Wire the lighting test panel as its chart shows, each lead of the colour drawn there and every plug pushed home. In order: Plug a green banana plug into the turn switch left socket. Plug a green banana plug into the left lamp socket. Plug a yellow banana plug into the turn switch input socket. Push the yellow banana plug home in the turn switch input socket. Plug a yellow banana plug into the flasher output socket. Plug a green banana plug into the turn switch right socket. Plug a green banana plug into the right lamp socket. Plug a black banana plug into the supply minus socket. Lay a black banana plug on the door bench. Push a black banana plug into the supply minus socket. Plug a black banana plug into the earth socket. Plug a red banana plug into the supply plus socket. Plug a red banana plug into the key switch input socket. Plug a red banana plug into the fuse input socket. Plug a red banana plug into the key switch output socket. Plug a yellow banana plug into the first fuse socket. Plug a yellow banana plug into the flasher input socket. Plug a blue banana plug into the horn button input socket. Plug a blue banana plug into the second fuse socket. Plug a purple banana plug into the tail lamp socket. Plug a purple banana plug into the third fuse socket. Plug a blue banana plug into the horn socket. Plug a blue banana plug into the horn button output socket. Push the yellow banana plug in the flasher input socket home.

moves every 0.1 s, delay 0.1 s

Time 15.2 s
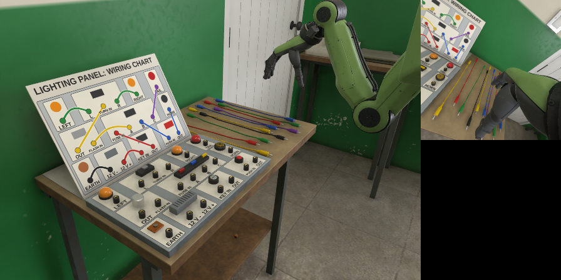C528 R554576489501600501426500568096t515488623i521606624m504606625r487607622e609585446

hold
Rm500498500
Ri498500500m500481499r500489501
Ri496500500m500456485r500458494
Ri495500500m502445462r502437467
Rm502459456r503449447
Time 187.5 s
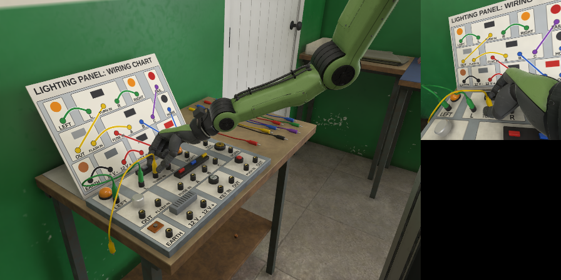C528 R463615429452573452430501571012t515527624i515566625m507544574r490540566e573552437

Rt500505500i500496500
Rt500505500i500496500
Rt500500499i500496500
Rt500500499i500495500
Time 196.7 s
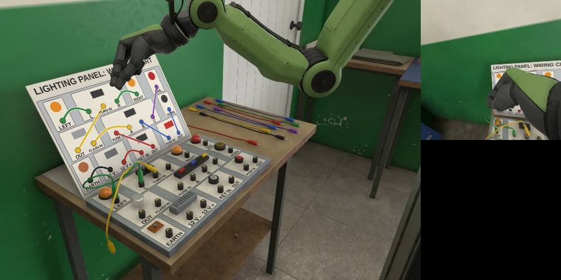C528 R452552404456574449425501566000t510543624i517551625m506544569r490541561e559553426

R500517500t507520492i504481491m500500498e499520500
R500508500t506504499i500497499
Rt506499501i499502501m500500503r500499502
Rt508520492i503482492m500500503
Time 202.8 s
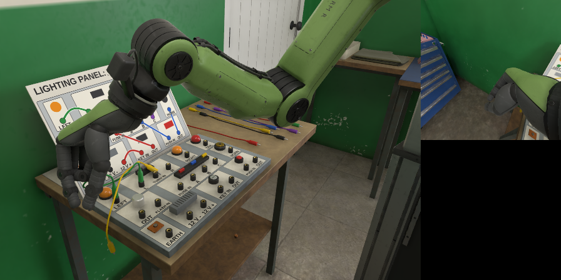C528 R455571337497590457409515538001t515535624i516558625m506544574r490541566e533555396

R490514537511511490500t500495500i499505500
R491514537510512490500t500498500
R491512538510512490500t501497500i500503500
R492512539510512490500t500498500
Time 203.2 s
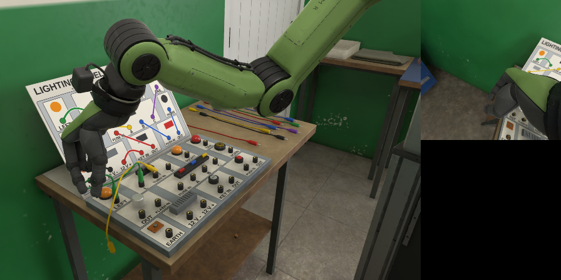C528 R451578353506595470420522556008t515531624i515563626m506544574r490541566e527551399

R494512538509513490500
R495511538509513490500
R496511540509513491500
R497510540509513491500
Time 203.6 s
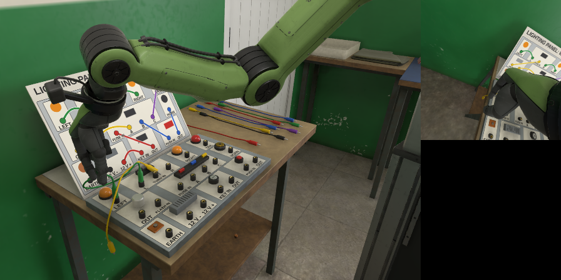C528 R448584370516597481436525573010t515529624i515564626m506544574r490541566e521547402

R499509540508514491500
R500507539508514491500
R501506539508515492500
R502506540508515492500
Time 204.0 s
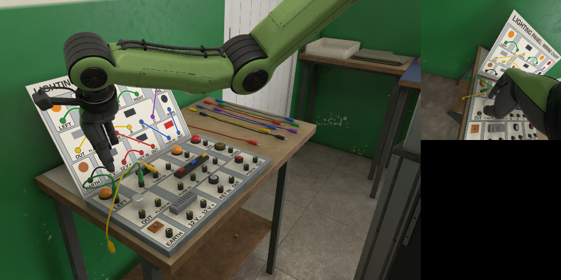C528 R448588388526596488455523587010t515529624i515564626m506544574r490541566e516542405

R503506541508515493500
R505506541508515493500
R506507541507515494500
R507507542507516495500
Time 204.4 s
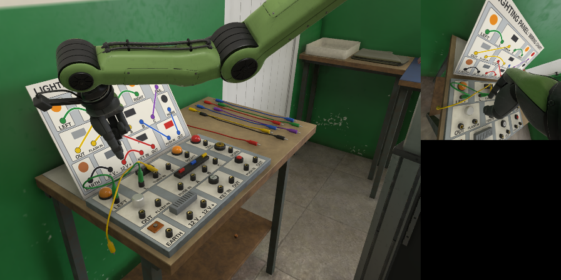C528 R450591405535593492479516596010t515529624i515564626m506544574r490541566e512538408

R509509541507516495500
R511511540507516496500
R512515535507515497500
R513517530506514499500
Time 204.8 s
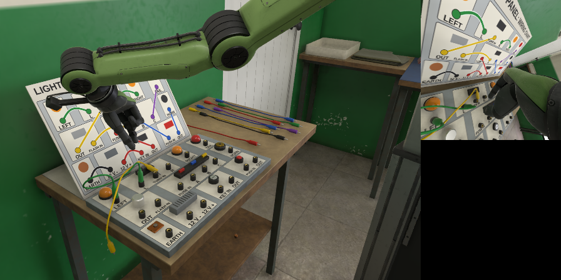C528 R454595423540591492503507600010t515529624i515564626m506544574r490541566e509533411

R512518521504512500500
R510517514503508501500
R507513507502505501500
R504509503501503501500
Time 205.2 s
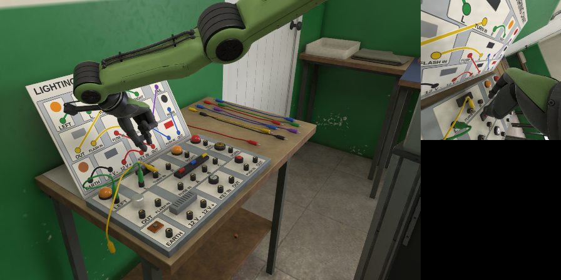C528 R459602434539591491521501598010t515529624i515564626m506544574r490541566e507530412

R502504500
hold
hold
R500500500
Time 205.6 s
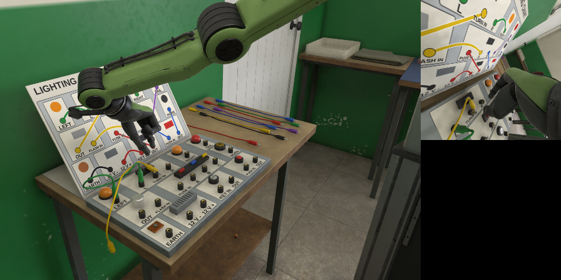C528 R460605434539592491524500597010t515529624i515564626m506544574r490541566e507530411

R500501500
R500503500500500501500
R500506500501500502500
R501512500501499503500
R501517501501499505500
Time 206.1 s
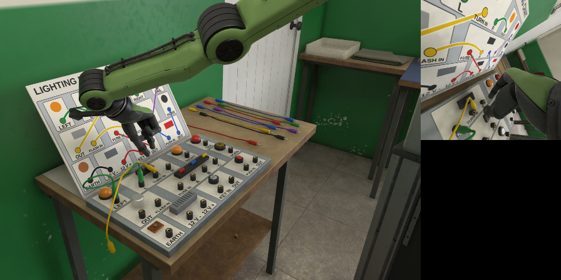C528 R460606435537592491523500597010t515529624i515564626m506544574r490541566e507530411

R501519501501499505500
R501519500501499505500
R501516500501499505500
R501514500501500505500
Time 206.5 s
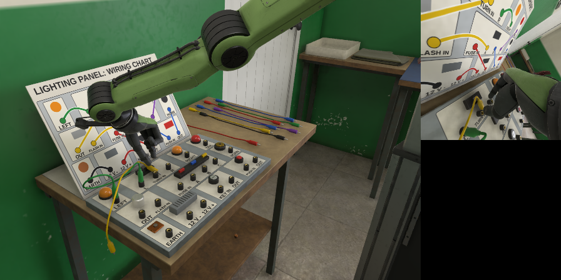C528 R460614435531595493522500598010t515529624i515564626m506544574r490541566e509533410

R500511500501500504500
R500508500501500503500
R500505500500500502500
R500504499500500501500
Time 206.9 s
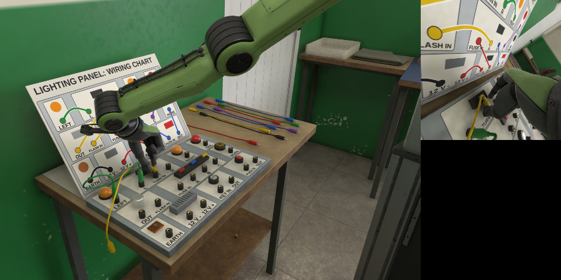C528 R460619435525597495522500598010t515529624i515564626m506544574r490541566e511536411

R500502499
hold
hold
R500503499
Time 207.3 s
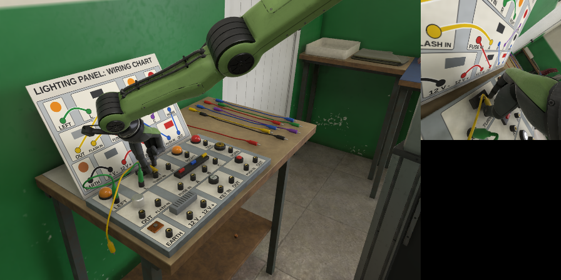C528 R460619435524597495522500598010t515529624i515564625m506544574r490541566e511536410

Rt500505500i500496500
R501504499t500506500i500495500
R501504499500500500500
Rt500505500i501494500
Rt501502499i501496499
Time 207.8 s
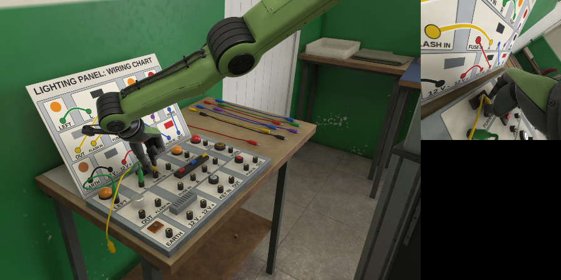C528 R460619435524597495522500598005t515533625i515562626m506544574r490541566e512536411

R500504497t501506498i501492497m500500498r500500498
Rt501507497i502491496m500500497r500500497
hold
Ri501490498m500500497r500500497
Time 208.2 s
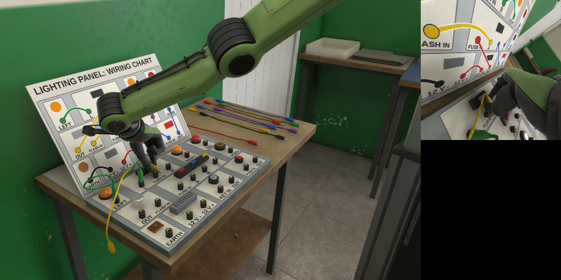C528 R461619436524597495522500598001t515537623i515562625m506544573r490541564e512537411

Rt500504499i501490498m500500497r500500497
Rm500500497
Rm500500497r500500497
Rm500500497
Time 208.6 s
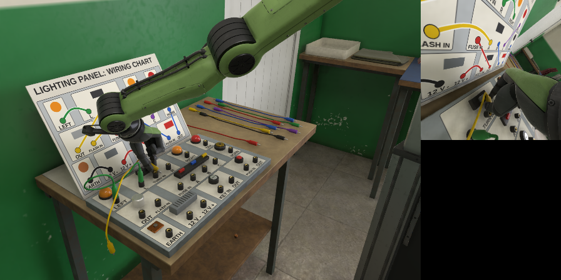C528 R460619436523597495522500598000t515537623i515562626m506544569r490541561e512537411

Rm500500497r500501497
Rm500500497
R500503497m500500497r500501498
R500502497r500501499
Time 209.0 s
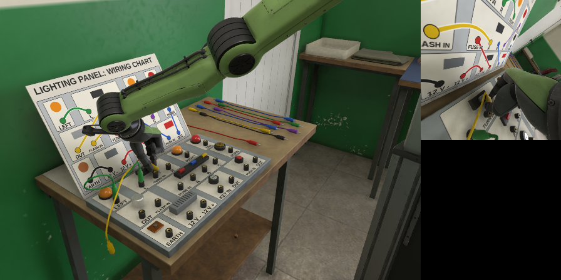C528 R461619436523597495522500598001t515537623i515562626m506544565r490542557e512537411

R500500497499501499500m500501498
R500496496499501498500r500501499
R500492495500502497500
R500489495500503497500i502489497
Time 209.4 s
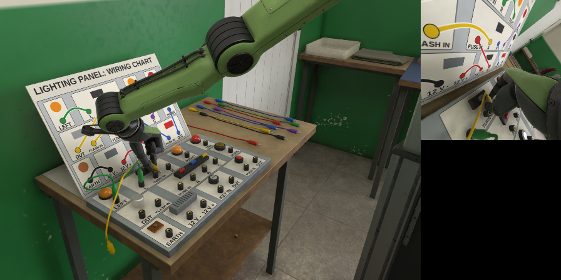C528 R461619435525597495523500597001t515537623i515562626m506545563r490543556e511536410

R501490498500503497500t500504499i501494498m500500501
R501493499t500502500i500496499m500499502r500499502
R501496500m500499504r500499503
R501498500500500499500t501504499r500499503
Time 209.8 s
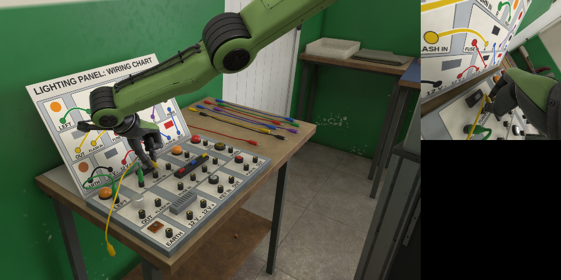C528 R461615434528596494526499597002t515535624i516560625m506545563r490543556e510534410

Rt501505499i501496499m500500503r500499503
hold
hold
hold
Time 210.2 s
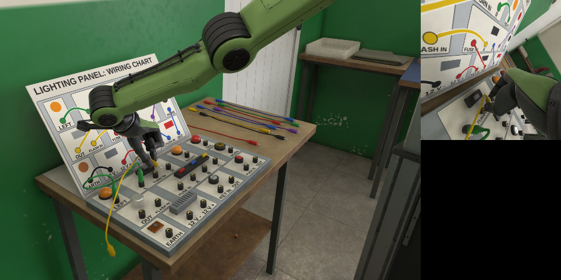C528 R461614434529595494526499597001t515536624i516560626m507544567r490541560e510534410

hold
R500500499
hold
R501500499
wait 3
Rt501506498i501494498
Ri501493498r500501499
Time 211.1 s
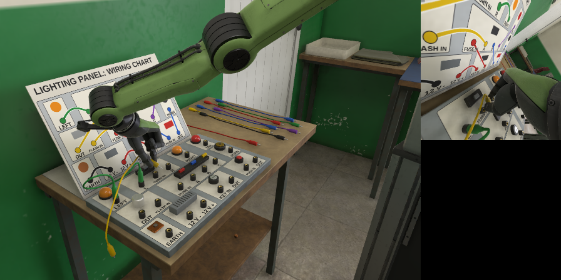C528 R461615434529595494526498597001t515536624i516560626m507544567r490541560e510534410

Rt501507498m500500499
Rr500501498
hold
Rm500500499
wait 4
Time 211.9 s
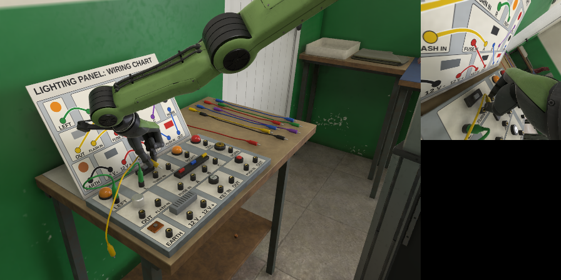C528 R461615434529595494526498597001t516536624i516560626m507544566r490542558e510534410

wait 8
R499498500501500501500
R498496500
R497492501503499502500
R496488501504499503500
R496484500505498505500
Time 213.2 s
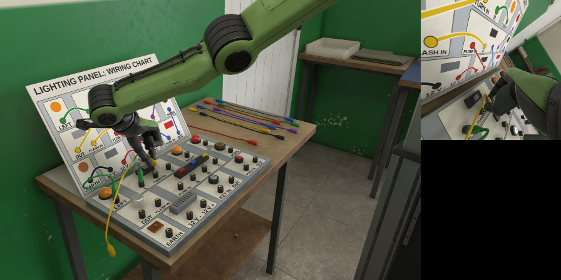C528 R460613434527596496525497597001t516536624i516560626m507544566r490542558e511536411

R495482499505497506500
R495481498504497507500t501507498
R495480496503496508500m500500499
R496481494503495509500
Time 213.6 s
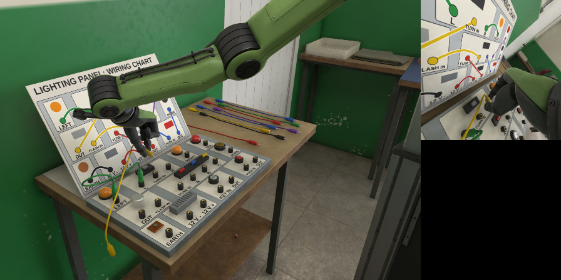C528 R458605434519598503522492597001t516536624i516560626m507544566r490542558e516540418

R497481493502494510500
R497480491502493511500t502509497i501491497r500500499
R498480489501493512500t501507498i500493498
R500480489500493512500t502509497i501491497m500501499
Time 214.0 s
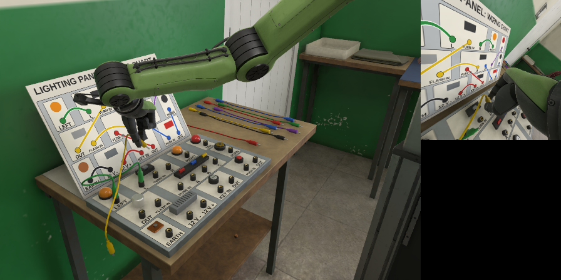C528 R455597431504600508515491599001t516536624i516560626m507544565r490542558e522543425

R500481489500493511500t501510497i501490497r500501499
R501482489500493510500t501512496i502489496m500501498
R501483490499494509500t501510497i502490497
R501488493499496506500t501506498i501494498
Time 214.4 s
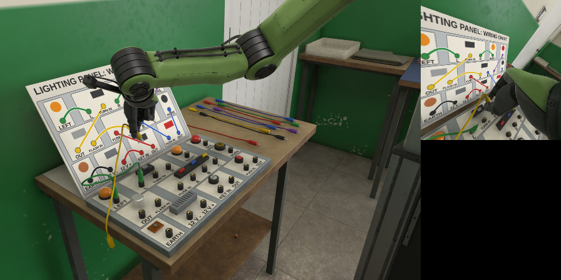C528 R454588426486599508506492600001t516536624i516559625m507545564r490543557e527544432

R500493496500498504500m500499501r500499500
R500497498500499502500r500499501
Rm500499502
hold
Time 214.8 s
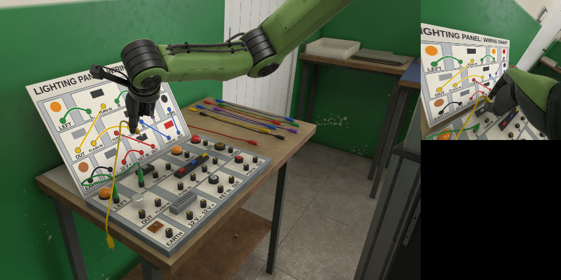C528 R454584424479597507502493600001t516536624i516559625m507545564r490543557e528544435

hold
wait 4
Rt501510497i501493498
Ri501492498m500501499r500500499
hold
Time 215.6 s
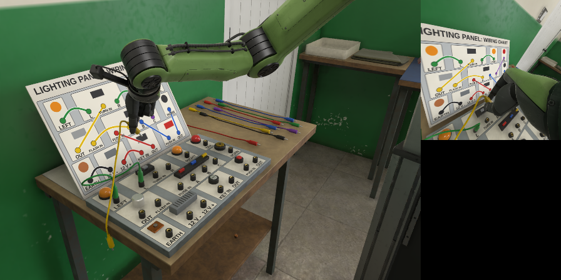C528 R454584424479597507502493600001t516536624i516559625m507544565r490542557e528544435

Rm500501498r500501499
hold
R500499500
hold
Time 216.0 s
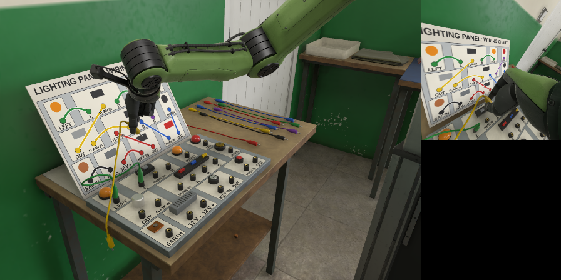C528 R454584424479597507502493600001t516536624i516559626m507545563r490543556e528544435

hold
hold
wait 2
R500498499500500501500t501511496i501490497
R500496498500499502500t501512496
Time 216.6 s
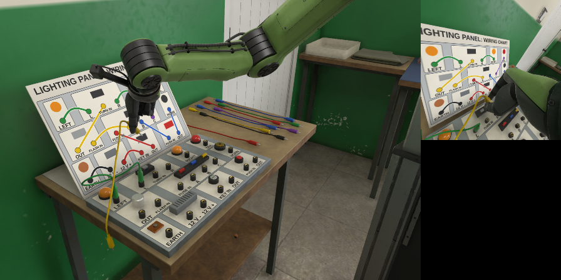C528 R454584424479597507502493600001t516536624i516559626m507545563r490543556e528544435

R501493496499498504500i502489497
R502490494499498507500
R504487493499497508500t502512496
R504485493498497508500
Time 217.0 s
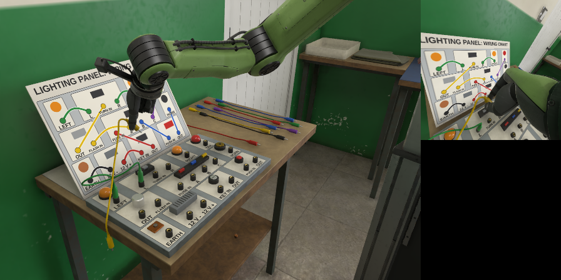C528 R454580422471596505500494600001t515536624i516559626m507545563r490543556e529544437

R504486493498497508500t503515495i502486495
R504486492498496508500t503516494i502485494
R504487492498496508500t503516494i502485494
R504487493498496508500t501514494i503484492
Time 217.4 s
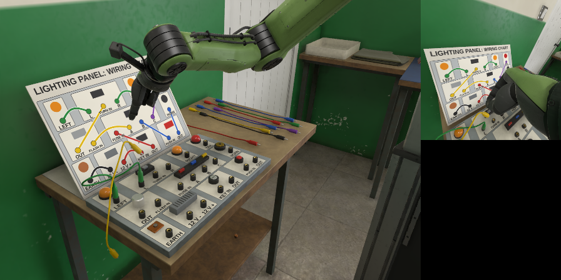C528 R456574419459591501495496600000t516543622i517553624m507545563r490543556e531542442

R504487493498496507500t499495503i500502502m499498512r500497510
R504486493498496507500t499498503i500500502
R504486492498496507500
R505486492498496507500t500502499i500496499
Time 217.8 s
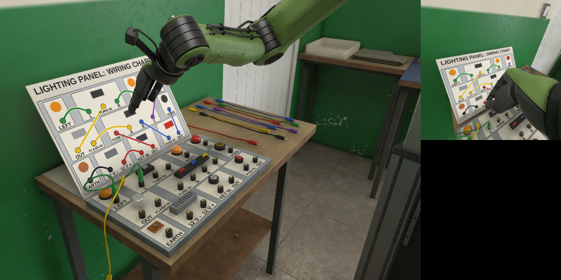C528 R457567416450586496489499599000t515540625i516555626m506543573r490540565e533540446

R505486492497496507500t501514495i502485495m500501498r500500499
R505485493497496507500t502522491i504477490m501500497r500500497
R505484493497496507500t503526488i505474487m501500497
R505485492497496507500m500500497r500500497
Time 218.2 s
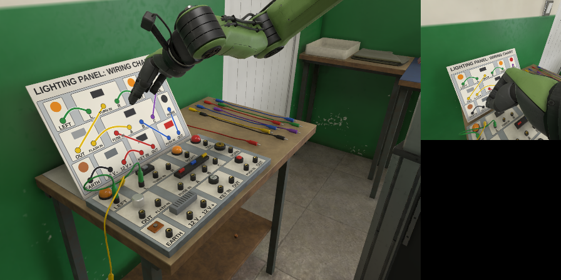C528 R459561412441580489483501599000t514543624i517552626m506544572r490540564e533537451

R504485492497495506500m500500497r500500497
R504485492498495506500m500500497r500500497
R504485493498495506500m500500497r500500497
R504486493497495506500m500500497r500501497
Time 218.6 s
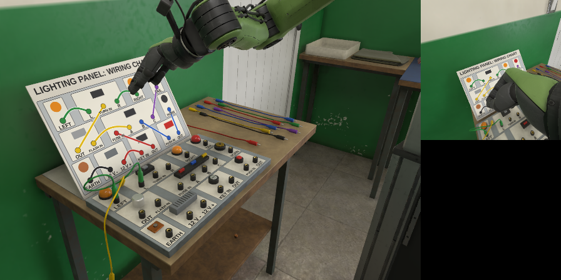C528 R460554408435574482476503597000t513543624i517551625m506544568r490540560e533533455

R504486493497496506500m500500497
R504487494498496505500m500500497r500501498
R503489494498496504500r500501498
R502492495499497503500m500501498
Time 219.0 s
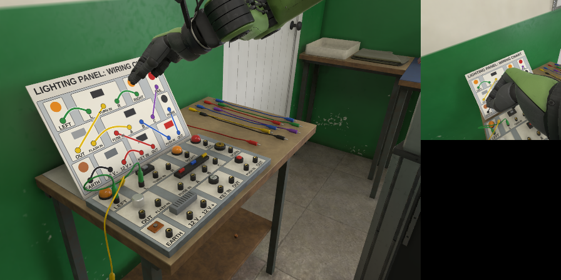C528 R462548405430567475470504595000t513543624i517551625m506544565r490541557e532528459

R502495497r500501499
R501497498500499501500m500501499
R500498499
hold
